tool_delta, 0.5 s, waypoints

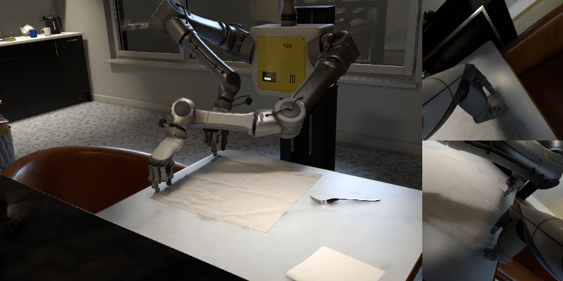R -4 549 1468, 0 100 0, -57 0 -82, 22, tips 14 24 134, 17 78 136, 7 47 80, -11 44 71. L -182 559 1216, 0 100 0, 57 0 82, 20, tips 14 -25 134, 17 -75 136, 7 -47 80, -11 -43 71. Camera 588, -2 33 94, 100 6 0

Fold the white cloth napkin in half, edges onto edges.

R495512500499499500499t500500500i500500500m500500500r500499500 L501491491500500500503t500502500i499497499m500500500r500500500
